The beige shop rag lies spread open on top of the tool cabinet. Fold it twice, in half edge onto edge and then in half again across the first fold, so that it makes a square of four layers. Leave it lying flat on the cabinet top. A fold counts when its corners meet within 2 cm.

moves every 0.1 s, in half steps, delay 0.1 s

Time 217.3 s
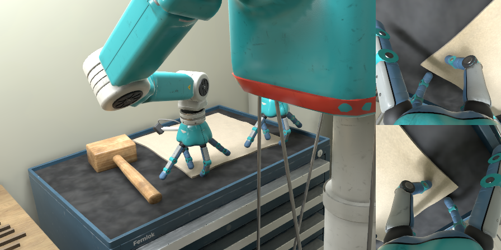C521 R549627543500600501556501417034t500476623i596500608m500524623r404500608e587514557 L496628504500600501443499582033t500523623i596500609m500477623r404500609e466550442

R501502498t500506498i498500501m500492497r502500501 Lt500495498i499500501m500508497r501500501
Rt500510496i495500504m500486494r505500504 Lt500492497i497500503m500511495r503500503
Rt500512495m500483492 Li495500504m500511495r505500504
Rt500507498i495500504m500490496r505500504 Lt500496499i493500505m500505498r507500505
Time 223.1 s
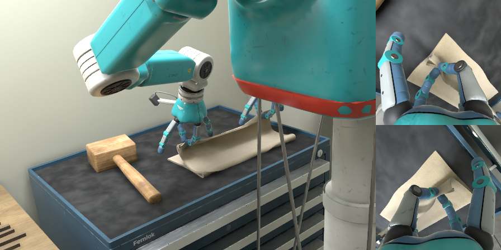C521 R542616556484597520558526422001t500492619i575500622m500507619r424500621e589506559 L490617516485597521442474578000t500508620i576500621m500496618r425500622e464546445

R489538522e504546495 L490538515
R492526515m500468469e500532494 L494526510502502501500
R498512506 L496512505
hold
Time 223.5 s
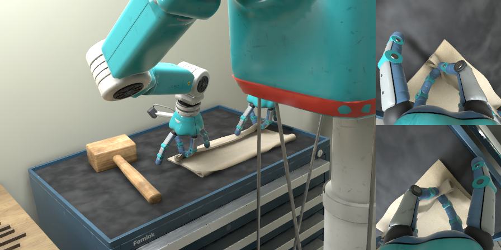C521 R539624560484597521558526422001t500492620i575500622m500507619r424500621e589513558 L488625520484596521443474578000t500508620i576500621m500496618r425500622e468548447

hold
hold
R500496500501500498500
hold
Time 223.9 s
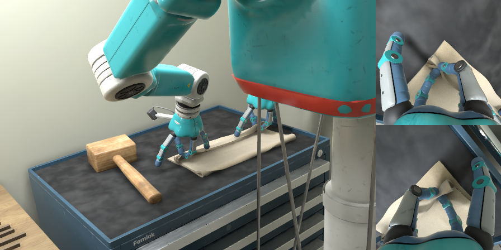C521 R539624560484597521558526423001t500492620i575500622m500507619r424500621e589513558 L488625520484596521443474578000t500508620i576500621m500496618r425500622e468548447

Rt500522483m500471474r501500501 Lt500476480m500530470r499500499
Rt500518487m500475480 L501496498t500483488i507500497m500522483r493500496
R501496498t500516489i501500500m500477483 Lt500498499i516500491m500502499r488500494
R501494498t500510494i507500496m500485491r494500497 L501494498t500507502i515500491m500489504r484500490
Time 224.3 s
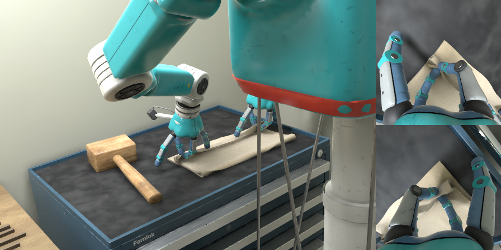C521 R539624560485597521558526423002t500492620i576500622m500507619r424500622e589513558 L488625520484596521443474578001t500509621i585500617m500495619r416500618e468548447

Rt500497500i512500494m500502500r485500491 L501494498t500511503i511500492m500485505r485500489
R501494498t500490503i519500487m500511504r485500491 L501494498t500512502i508500493m500484504
R501494498t500488503m500514504r489500493 L501494498t500507501i506500495m500490502r492500493
R501494498t500489503m500515504r491500493 L501494498t500504500i504500497
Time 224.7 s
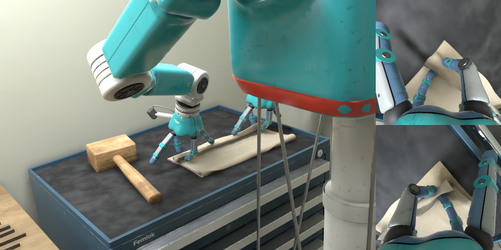C521 R539623561485596521558526423018t500483622i591500613m500514622r410500614e589513558 L488624520484596521443474578027t500520623i594500610m500480623r408500612e467547447

R501484498500504500500t500494501i506500495m500509501 L501486498500496497500t500504500m500496500
R501456498497514497500t500496500i506500495m500506500 L503458500500486494500r497500498
R500436500495522493500t500496500i503500497m500504500r498500498 L501436498497478492500t500505500m500495500
R500446500494526492500i502500498m500503500 L498438499495474488500
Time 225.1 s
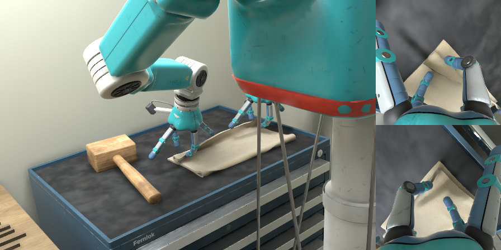C521 R539614561490597521549523416036t500475623i595500609m500525623r405500609e589506559 L488615520487597518433478571036t500525623i596500608m500475623r404500608e465545447

R501470496494526492500t500498500 L497452497496474483500t500504500m500495500
R503482497494526495500r498500498 L494460495497474482500t500504500m500495500
R504490498494524495500 L488466489497474482500t500505500m500495500
R507492495494524495500 L479470484499474480500t500505500m500495500
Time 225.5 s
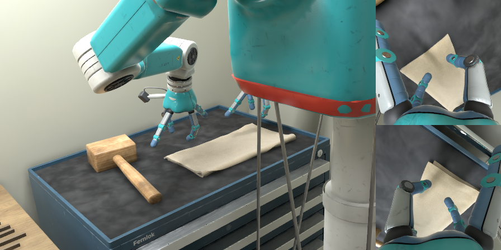C521 R540611560497598517535517408038t500474623i596500608m500526623r406500610e589504559 L486608519496599515420488559046t500530623i596500608m500471623r403500608e461543445

R509494492494524495500 L475474480501476477500t500504500m500495500
R511494494497524495500 L469476478503476476500t500504500m500495500
R512494492497522495500 L464478474503478476500t500504500m500495500
R514494491495520496500 L458480469502478473500t500505500m500495500
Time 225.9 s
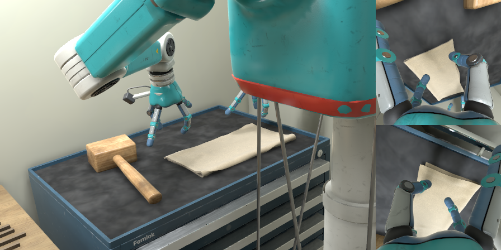C521 R542611559504599514519513403038t500474623i596500608m500526623r406500610e589504559 L480603514510598516410502543056t500535623i596500608m500465623r403500608e455543437

R516494490495520496500 L454482468505478470500t500505500m500495500
R518496489495518496500 L448486465508480470500t500505500m500495500
R519496487497516497500 L444488461508482470500t500504500m500495500
R522496487497516497500e502492501 L438490456509480468500t500505500m500495500
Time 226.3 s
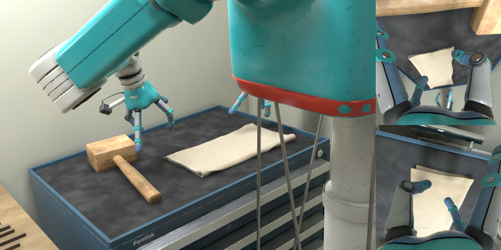C521 R546610557508599510506509401038t500474623i596500608m500526623r406500610e590504560 L469601507529593523407521530067t500541623i596500608m500460623r403500608e449544423

R521496489498514499500e502492501 L439494457511482470500t500505500m500495500
R516496490498510499500e506496502 L448496462510486474500t500505500m500495500
R514498491 L464496474507492483500
R508498497500502500500 L482498487
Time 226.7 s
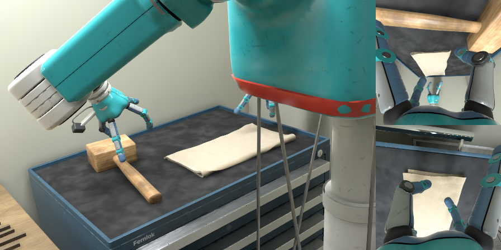C521 R549610555510599508499508400038t500474623i596500608m500526623r406500610e591503561 L457600500543584533410538522079t500546623i596500608m500454623r403500608e447546412

hold
R501498498 L503498500500500500500
hold
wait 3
L503498497
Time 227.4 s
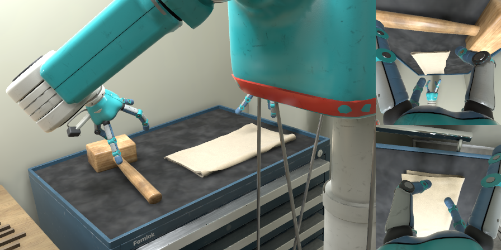C521 R549610555510599508498508400038t500474623i596500608m500526623r406500610e591503561 L458600500543584533410538522079t500546623i596500608m500454623r403500608e447546412

hold
hold
hold
R500502500500510500500
R497508500499520502500
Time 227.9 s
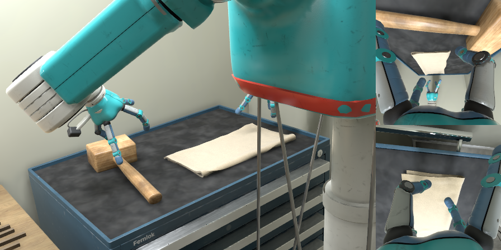C521 R549610555510599508497508400038t500474623i596500608m500526623r406500610e591503561 L458600499543584533410538522079t500546623i596500608m500454623r403500608e447546411

R496512502499530504500
R496514502499536507500
R497516503499538507500
R497516503499538504500
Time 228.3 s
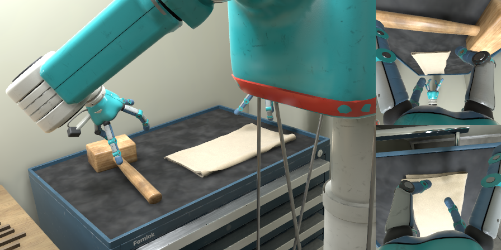C521 R548614555508600505474507404038t500474623i596500608m500526623r406500610e593507561 L458600499543584533410538522079t500546623i596500608m500454623r403500608e447546411

R497516503499538504500
R496516502500538506500
R496516502499538507500e501516498
R496516502498538506500e497516497
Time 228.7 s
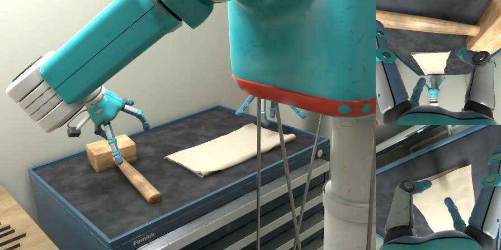C521 R547618556505600502448505415038t500474623i596500608m500526623r406500610e594511560 L458600499543584533410538522079t500546623i596500608m500454623r403500608e447546411

R497516503499538504500
R499516502499536504500
R497514500500532506500
R497512500500526506500
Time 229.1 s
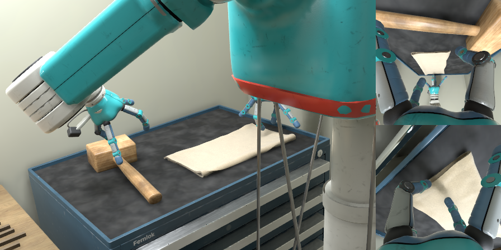C521 R546622557501600500425501434038t500474623i596500608m500526623r406500610e594515560 L458600499543584533410538522079t500546623i596500608m500454623r403500608e447546411

R498518499500516503500
R500522500
R500520500
R501516498
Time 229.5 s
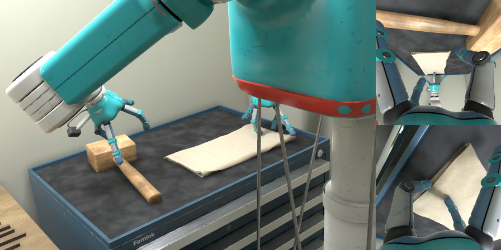C521 R546626557500600500420500440038t500474623i596500608m500526623r406500610e594519559 L458600499543584533410538522079t500546623i596500608m500454623r403500608e447546411

hold
hold
L502498501
Rm500503502
